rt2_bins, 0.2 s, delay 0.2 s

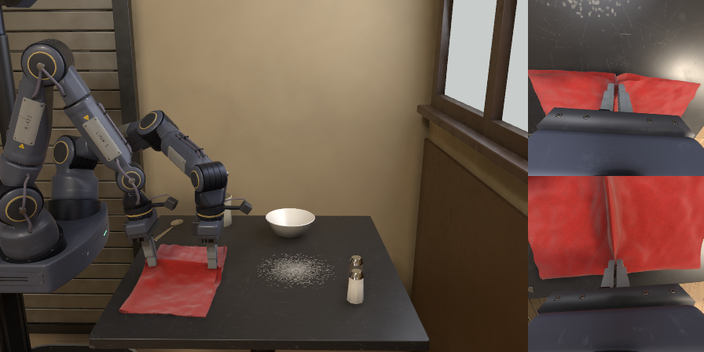R 377 -179 784, 18 -1 -98, -4 -100 0, 3. L 529 -185 782, 0 0 -100, -4 -100 0, 7. Camera 687 -1366 1365, -2 96 -29, 100 2 -1

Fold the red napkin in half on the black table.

0 128 128 125 128 128 128 242 129 128 125 128 128 128 242
